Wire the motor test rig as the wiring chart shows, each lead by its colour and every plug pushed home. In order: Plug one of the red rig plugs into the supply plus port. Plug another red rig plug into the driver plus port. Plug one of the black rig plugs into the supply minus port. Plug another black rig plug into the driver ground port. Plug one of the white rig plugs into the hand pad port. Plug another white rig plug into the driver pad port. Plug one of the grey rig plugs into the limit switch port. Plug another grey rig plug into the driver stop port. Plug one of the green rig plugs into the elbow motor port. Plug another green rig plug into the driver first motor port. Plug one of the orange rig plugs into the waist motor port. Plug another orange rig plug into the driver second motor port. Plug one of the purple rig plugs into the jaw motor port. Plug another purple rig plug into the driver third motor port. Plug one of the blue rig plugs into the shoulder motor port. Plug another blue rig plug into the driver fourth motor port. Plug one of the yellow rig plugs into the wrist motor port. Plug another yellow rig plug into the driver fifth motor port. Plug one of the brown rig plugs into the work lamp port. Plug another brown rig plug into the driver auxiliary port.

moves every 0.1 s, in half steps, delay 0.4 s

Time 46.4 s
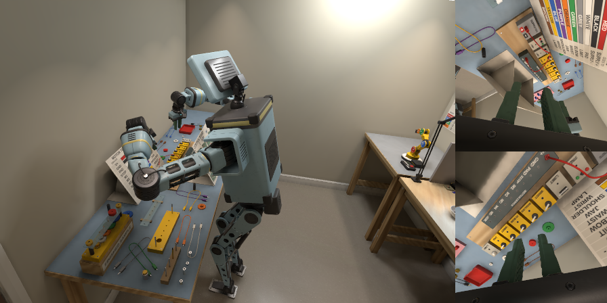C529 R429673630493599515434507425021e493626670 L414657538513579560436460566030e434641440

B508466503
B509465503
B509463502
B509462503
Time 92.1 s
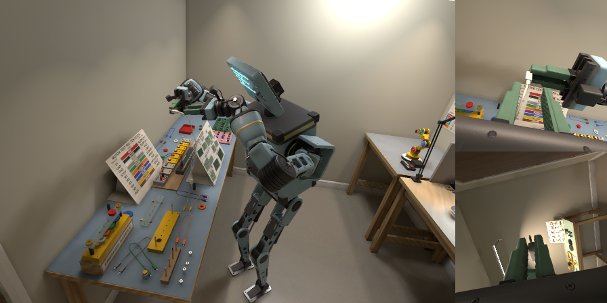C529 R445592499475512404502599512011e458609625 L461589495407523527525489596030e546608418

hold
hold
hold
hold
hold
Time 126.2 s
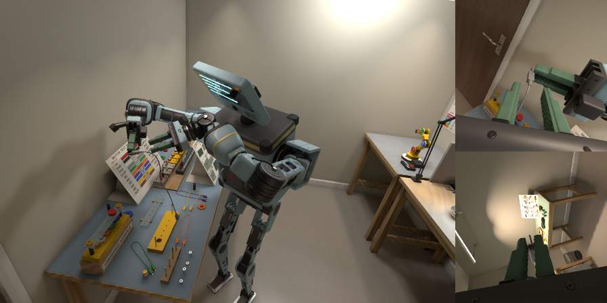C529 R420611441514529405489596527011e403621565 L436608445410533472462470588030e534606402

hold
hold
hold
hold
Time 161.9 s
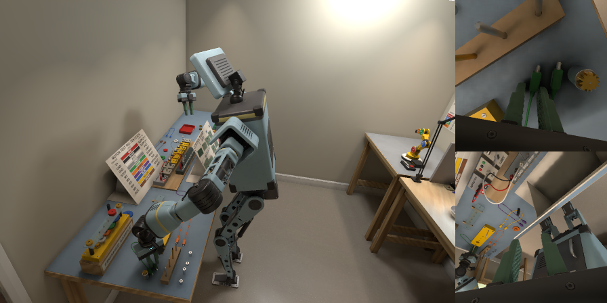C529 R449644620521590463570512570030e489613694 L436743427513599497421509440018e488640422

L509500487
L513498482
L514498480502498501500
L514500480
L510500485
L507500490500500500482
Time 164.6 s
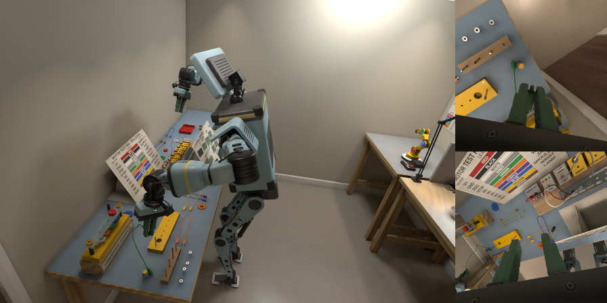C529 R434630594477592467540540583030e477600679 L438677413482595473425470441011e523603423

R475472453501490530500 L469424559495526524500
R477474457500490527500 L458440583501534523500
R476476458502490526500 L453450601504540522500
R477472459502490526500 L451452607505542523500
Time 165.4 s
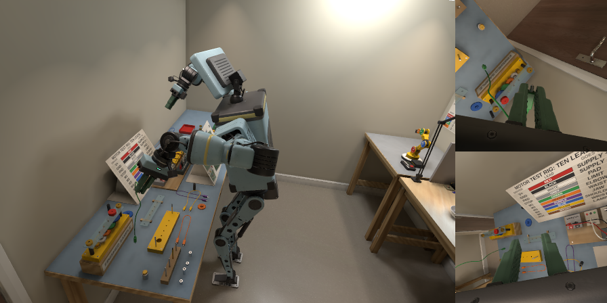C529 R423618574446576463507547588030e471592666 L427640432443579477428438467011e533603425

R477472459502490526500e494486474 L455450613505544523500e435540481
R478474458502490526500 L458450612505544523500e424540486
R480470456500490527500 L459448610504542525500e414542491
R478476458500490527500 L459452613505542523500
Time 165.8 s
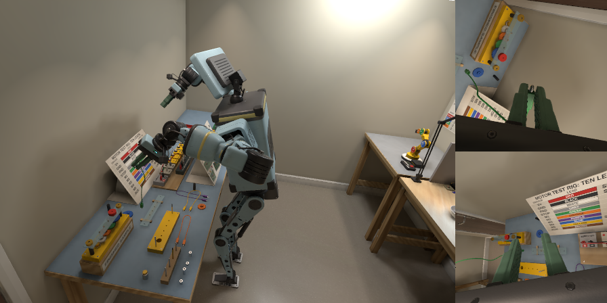C529 R418612565436565460492546588030e469590660 L417630455426568501433427488011e524609421

R480472456502490526500 L460450612505542523500
R478474458502492526500 L460452612505542523500
R481472457502492526500 L460450612504542525500
R481472457502490526500 L462450610504544522500e372554549
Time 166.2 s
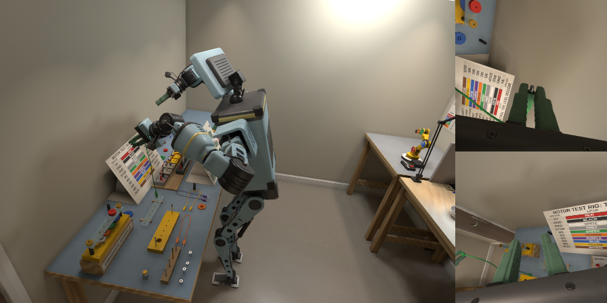C529 R414606556427552456477542588030e467588654 L408619480421554528445416505011e504619419

R482472460502490526500 L464452609504542522500e385538559
R483474461500490524500 L469454603504538522500e399530563
R485480465501492520500 L474462589505534518500
R488482475501494516500 L479470564505526513500
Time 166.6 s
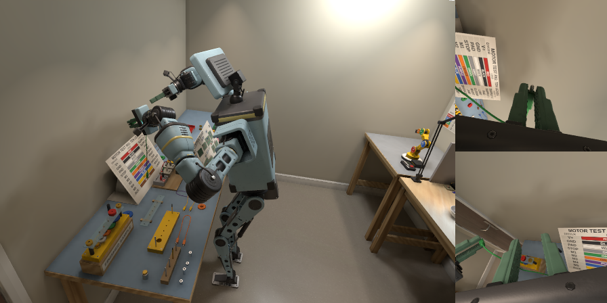C529 R409600546422539452464535587030e465588647 L399608504426539555464408517011e476633426

R494488484500496510500 L488482541503516510500
R499494492498498506500 L496490519501508506500
hold
L500500500
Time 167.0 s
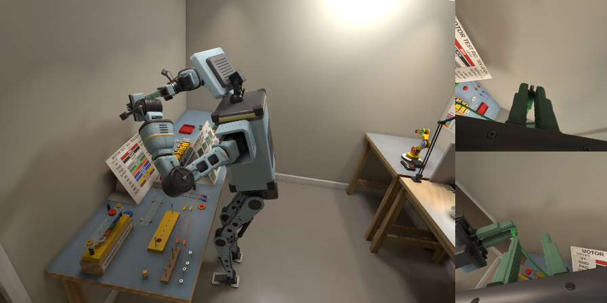C529 R405595538420527447453527584030e463588642 L393599524439528575483404522011e457637439

hold
hold
hold
hold
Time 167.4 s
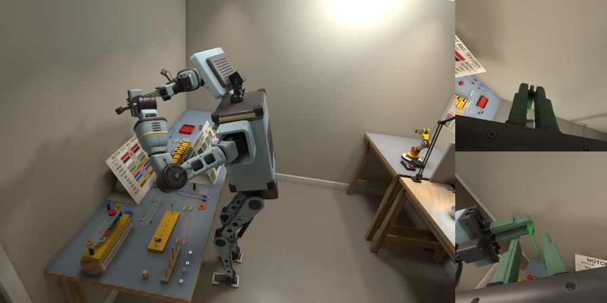C529 R405594537419523446451526583030e463589642 L392597528443525578487403522011e455638441

hold
hold
hold
hold
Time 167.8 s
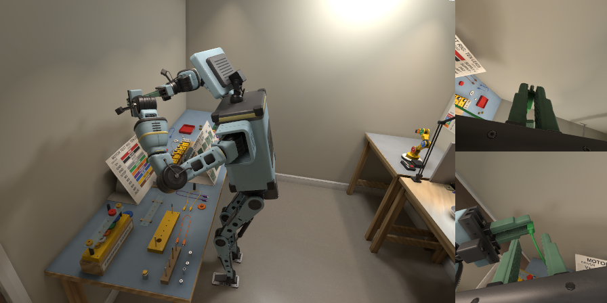C529 R405594537419523445451526583030e463589642 L392597528443525578487403522011e455638441

R492502494502500501500
R483504490504500501500
R471508482506500502500
R466508476505500503500
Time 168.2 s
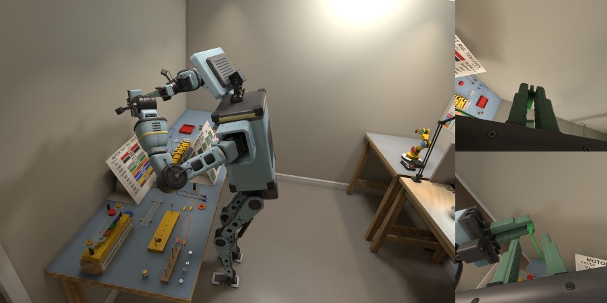C529 R405594537419523446451526583030e463589642 L392597528443525578487403522011e455638441

R466508476503500502500
R471506482
R481504489502500501500
R490502493502500501470
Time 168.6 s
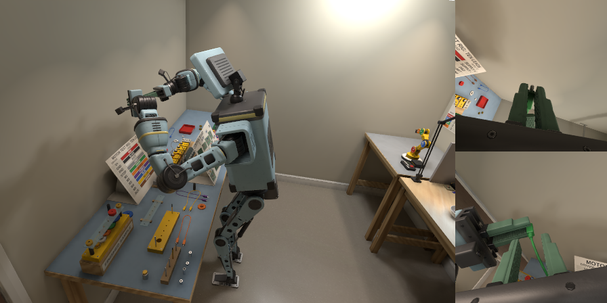C529 R400595534419524446451523584030e462589637 L392597528442525578487403522011e455638441

hold
R498500499
hold
L500500500500500500521
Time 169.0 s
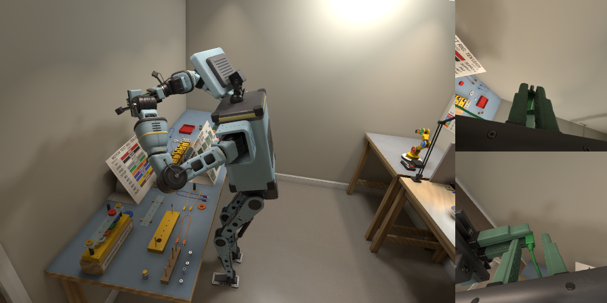C529 R395596531419524447451521584030e461590633 L392597528442525578487403522011e455638441

hold
hold
hold
L501500498
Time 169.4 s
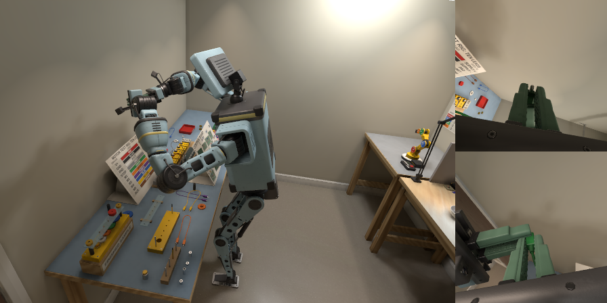C529 R395597530419524447450521584011e460590633 L391597528442525578487403522011e455638441

L507498490
L514496480
L523498467498500496500
L527506458497500490500
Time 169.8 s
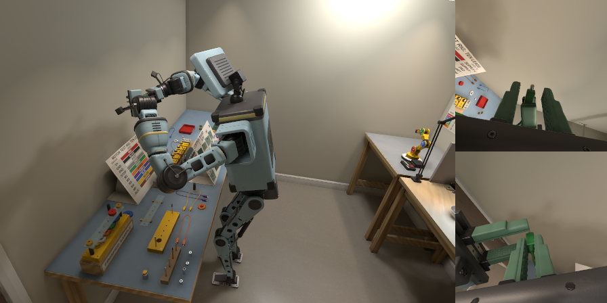C529 R394596530419524447451521584011e460591633 L392597528442525578487403522032e455638441

L523530460494500481500
L514556466489500470500
L505580476486498461500
L497598483485498452500
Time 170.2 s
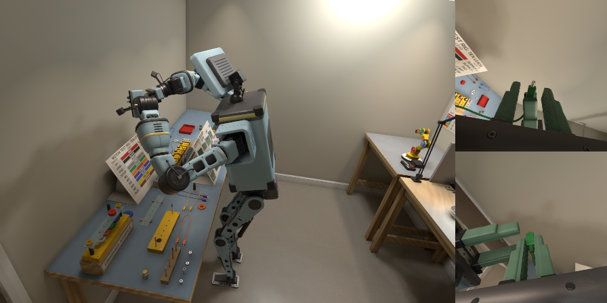C529 R394596530419524447450521584011e460590633 L395597523443527578485404522032e461637436

L495606487482498448500
L495604487482498448500
L498602489483498451500e484506513
L503602495483500451500e478508517
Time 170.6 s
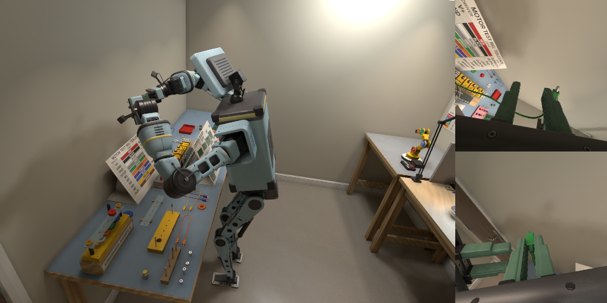C529 R395596530419524447451521584011e460591633 L398610516451546574463412530032e464637434

L512602511481498450500e474514523
L519600528481498450500
L528596544483498451500
L534598556483498451500
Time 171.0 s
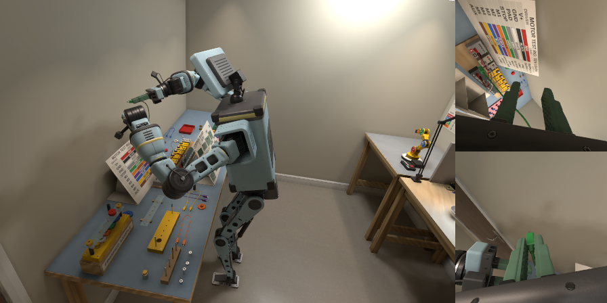C529 R394597530419524447451521584011e460591633 L397633514472569566433436539032e460639437

L536588557482498456500
L532576552486500461500
L524556539489500470500
L517536524494498481500
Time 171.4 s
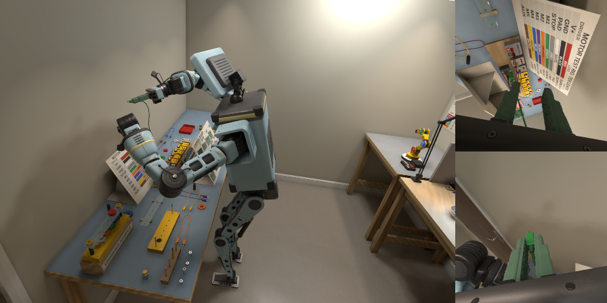C529 R395597530419524447451521584011e460591633 L402654520500583556415470544032e453644445

L509516511497498490500
hold
hold
hold
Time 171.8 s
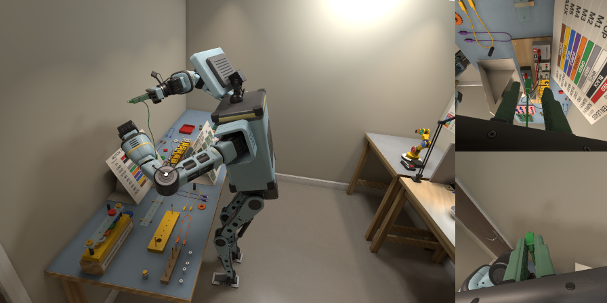C529 R394597530419524447451521584011e460591633 L408669530522585548411497545032e447649453

hold
hold
hold
hold
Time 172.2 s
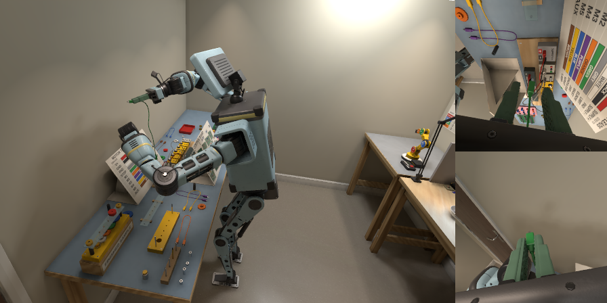C529 R395596530419524447451521584011e460591633 L409670531524585548410500544032e447650453

hold
hold
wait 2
L502508511503500500500
L507516522504500501500
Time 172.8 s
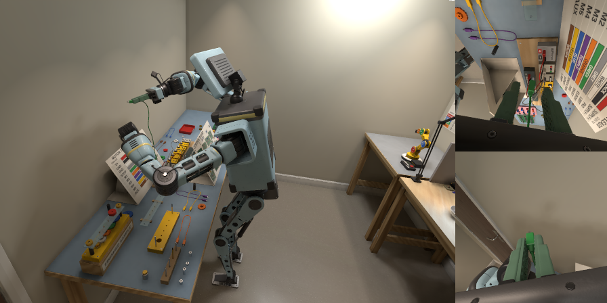C529 R395596530419524447451521584011e460591633 L409670531524585548410500544032e447650453

L510526534507498500500
L512530538508498499500e502516504
L512530535507500497500
L510524527504500501500
L507518517
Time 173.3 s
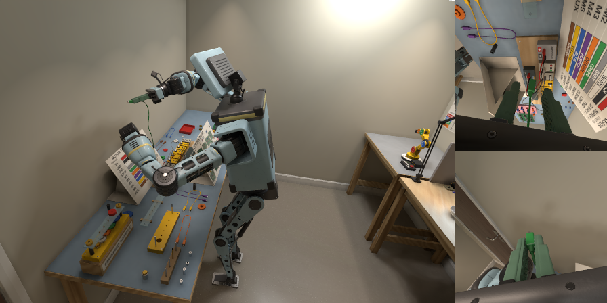C529 R394597530419524447451521584011e460591633 L410672534523584550410499544032e447652454

L503510510
L502504504
hold
hold
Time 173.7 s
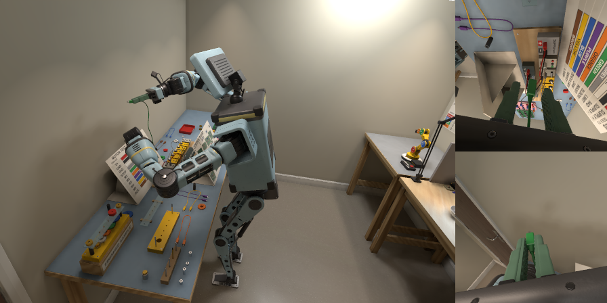C529 R394596530419524447451521584011e460591633 L412678541523581553410497543032e447655455

L500500500500500500468
hold
hold
hold
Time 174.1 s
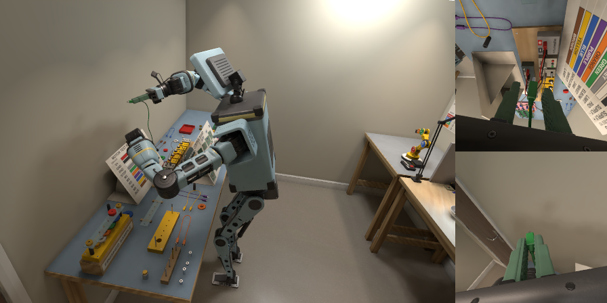C529 R395596530419524447451521584011e460591633 L413679542523581554410497543032e447655456

hold
hold
hold
hold
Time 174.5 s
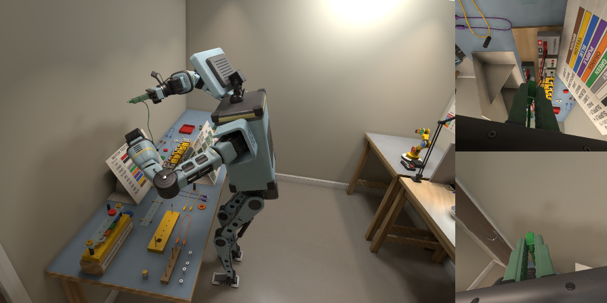C529 R395596530419524447451521584011e460591633 L413679542523581554410497543011e447655456

B501498497
B503493489
B506485478
B509477467
B512471458
B513468454
B512468454
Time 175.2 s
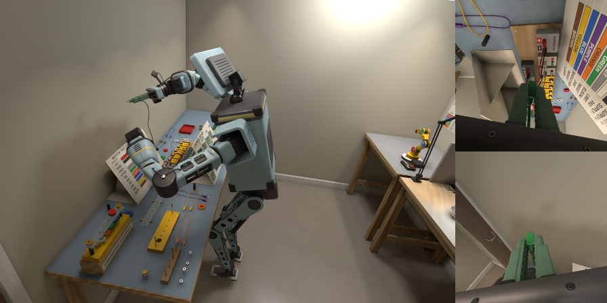C529 R393597537417524449453520586011e462591638 L412679548525581553411497546011e443655461

B511471458
B509476465
B507483474
B504491486
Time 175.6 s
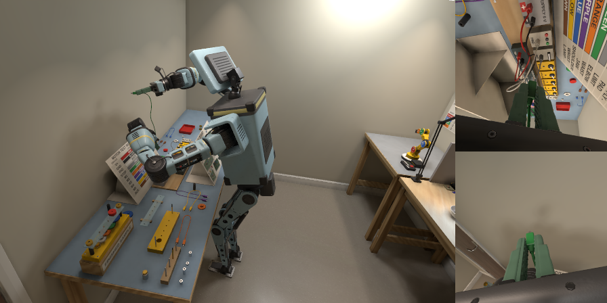C529 R388597571411524461465521591011e470591661 L408679579532581549418498558011e428655488

hold
hold
hold
hold
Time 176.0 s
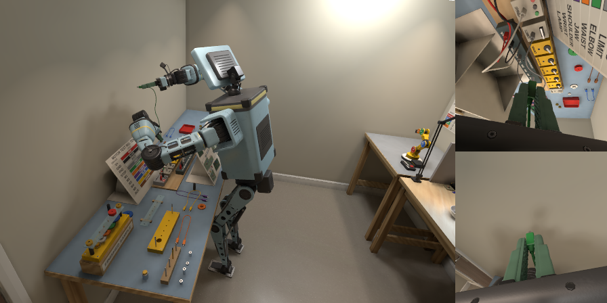C529 R388596591408524468472521594011e477591674 L408679598536581546423498564011e421655505

hold
hold
hold
hold
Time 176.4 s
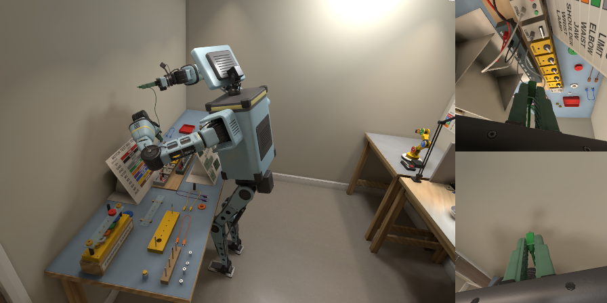C529 R388596590408524468472520594011e477591674 L408679597536581546423497564011e421655505

R508508513498504496500 L504504508500506500500
R517520532499510492500 L511508520500514500500
R527536556496516485500 L520512534499522502500
R539548574494524481500 L525516544498530503500
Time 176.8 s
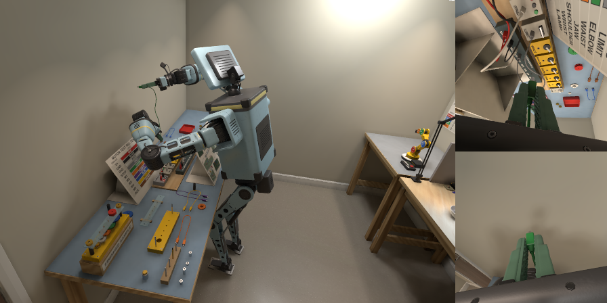C529 R388596590408524468472521594011e477591674 L408679597536581546423497564011e421655505

R547558587493528475500 L530520551498536503500
R550562592492530473500 L531520554499540502500
R551564595492530473500e530500551 L532520555497540500500
R552564593492530473500 L531520556498540503500
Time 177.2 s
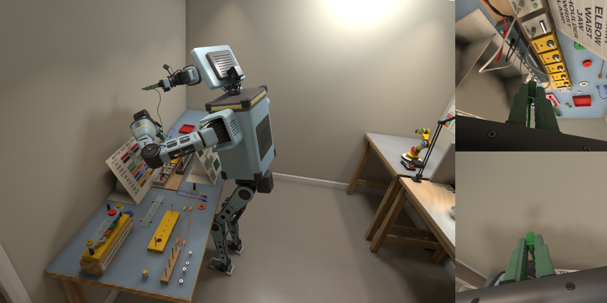C529 R394604601408532478486526596011e479591681 L412682603542582540434497575011e419657513

R554562594492530473500 L530522555498540503500
R555564592492530473500 L531522554498540503500
R555564592492532473500 L531522554498540503500
R555564592494532471500e537510545 L528520554498540503500
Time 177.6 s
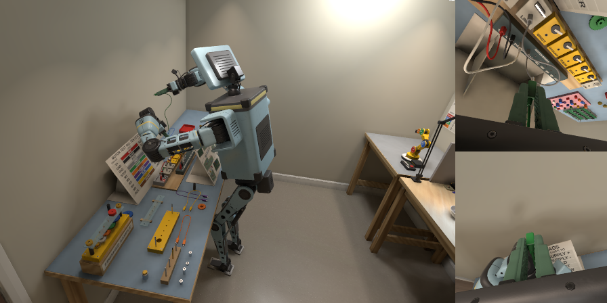C529 R405617620413549495512532594011e486592693 L419686615551583525460498591011e417658531

R556564591494530471500 L528520554499540502500
R556562591492530473500 L528522554499538502500e516474585
R552568586491528474500 L528530551498536503500e517472580
R546570574493524478500 L520536544499532504500e524482573
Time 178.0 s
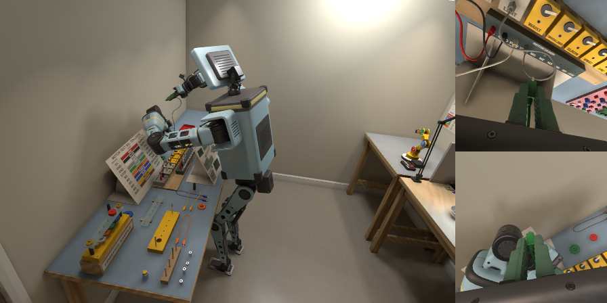C529 R417630640425565510539532586011e493595703 L425691627554584507489499599011e418657550

R535584551497518483500 L517558532499524502500e530506558
R521592532498512489500 L509578519499514502500
R514598512 L508592503500506500500
R510588497 L510588492502502501500
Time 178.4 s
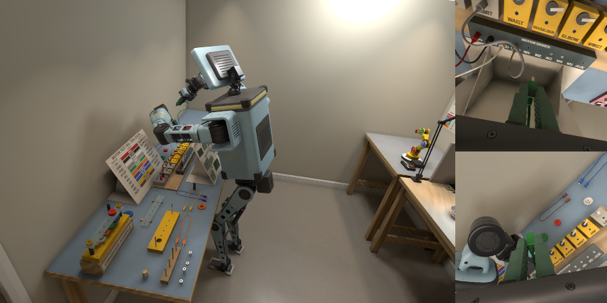C529 R428645658441578519561527575011e501601713 L431697638553585491517500599011e423653568

R515566486 L521572481
R521544478500500500500 L531550470
R523526477e487504491 L535532464
R523516477 L538522463
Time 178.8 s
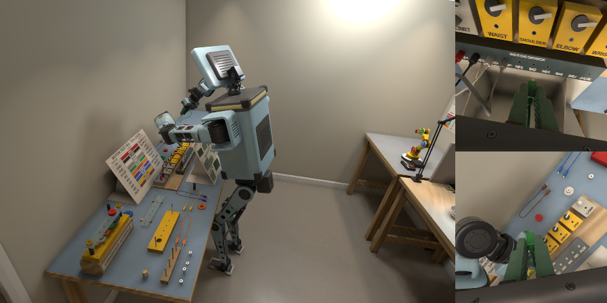C529 R432665662446581522566525571011e500611716 L433715639552585487523500597011e428660573

R518508481 L530514472
R514506488 L521508481
R506504495 L510504490e495500489
hold
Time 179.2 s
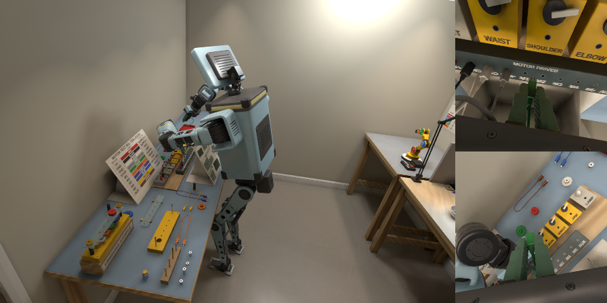C529 R436672658446581522566525571011e497613714 L441723632551585488523500597011e427667564

hold
hold
hold
L499502502
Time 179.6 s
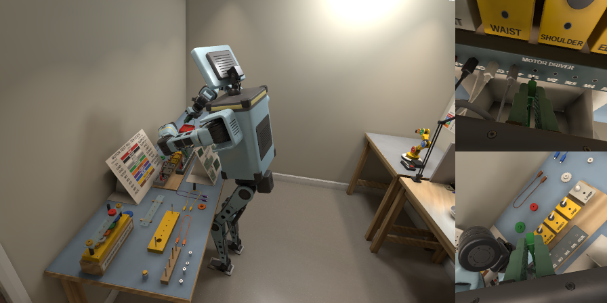C529 R438672656446581522566525571011e496613714 L443725630551585488523500597011e426668561

L496506502
L495510504
L496512502
L497514500
L498514499
L500510500
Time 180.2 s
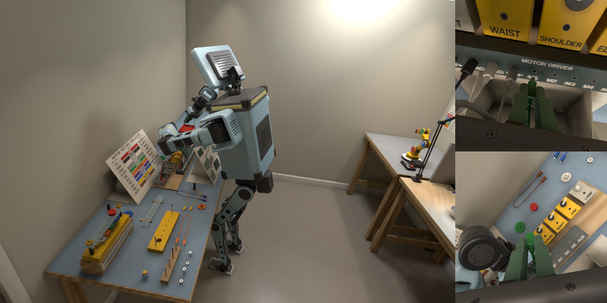C529 R438672656446581522566525571011e496613714 L443725630551585488523500597011e427668562

L499508502
hold
hold
hold
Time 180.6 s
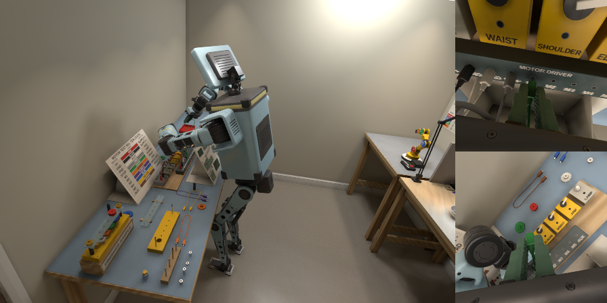C529 R438672656446581522566525571011e496613714 L442728630552585488523500597011e427669562

L500508500
L500512500
L499518502
L499520502
L500522500502500501500
